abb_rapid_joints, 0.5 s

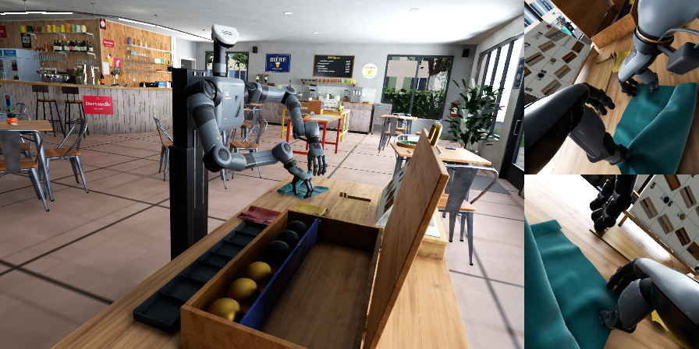R joints 26 23 -65 101 -4 -80 78, 497 8 16, 1 0 -100, 100 -7 1, 40, tips 17 19 123, 26 76 124, 6 76 124, -15 75 121. L joints 63 75 -89 121 61 -28 19, 514 134 104, -1 0 -100, -60 80 1, 69, tips 17 -4 123, 28 -90 124, 6 -90 124, -16 -90 121. Torso joints 681. Base. Camera 848 -1445 495, -35 90 -26, 93 37 6
T_ROB_R: MoveAbsJ [25.9,23.3,-65.2,101.0,-3.7,-80.1,78.3], vmax, fine, tool0;
T_ROB_R: g_MoveTo 40.0;
T_ROB_R: Set_thumb [16.8,19.5,122.9];
T_ROB_R: Set_index [26.2,75.8,124.5];
T_ROB_R: Set_middle [5.6,76.3,124.1];
T_ROB_R: Set_ring [-15.1,74.6,121.0];
T_ROB_L: MoveAbsJ [63.4,74.9,-89.5,121.3,61.4,-27.7,19.4], vmax, fine, tool0;
T_ROB_L: g_MoveTo 69.3;
T_ROB_L: Set_thumb [16.7,-4.1,123.2];
T_ROB_L: Set_index [27.5,-89.8,124.4];
T_ROB_L: Set_middle [5.6,-90.1,124.5];
T_ROB_L: Set_ring [-16.5,-90.2,121.2];
Set_torso [681.3];
Set_base [0.0,0.0,0.0];

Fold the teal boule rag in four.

T_ROB_R: MoveAbsJ [25.4,23.3,-65.6,101.1,-4.0,-80.2,78.5], vmax, fine, tool0;
T_ROB_R: g_MoveTo 0.0;
T_ROB_R: Set_thumb [19.0,49.0,116.7];
T_ROB_R: Set_index [24.3,54.8,121.1];
T_ROB_R: Set_middle [5.6,62.5,121.7];
T_ROB_R: Set_ring [-13.7,63.8,121.0];
T_ROB_L: MoveAbsJ [63.4,74.8,-89.4,121.2,61.4,-27.8,19.5], vmax, fine, tool0;
T_ROB_L: g_MoveTo 69.7;
T_ROB_L: Set_thumb [16.7,-3.8,123.2];
T_ROB_L: Set_index [27.2,-90.0,124.4];
T_ROB_L: Set_middle [5.6,-90.3,124.5];
T_ROB_L: Set_ring [-16.2,-90.4,121.1];
Set_base [0.1,0.0,0.0];
